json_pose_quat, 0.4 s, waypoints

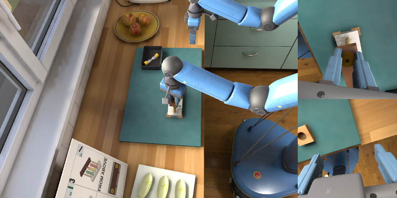R 579 -229 147, 0 0 -100, 0 -100 0, 94. L 597 154 140, 0 0 -100, 96 -27 0, 23. Camera 457 696 1066, 23 -48 -85, -96 -26 -11
{"right": {"position": [0.579, -0.229, 0.147], "rotation": [0.000, -1.000, 0.000, 0.000], "gripper": 0.094}, "left": {"position": [0.597, 0.154, 0.140], "rotation": [0.001, 0.797, 0.603, 0.000], "gripper": 0.023}}

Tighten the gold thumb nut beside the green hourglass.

{"left": {"position": [0.597, 0.153, 0.140], "rotation": [0.001, 0.959, 0.285, 0.000], "gripper": 0.000}}
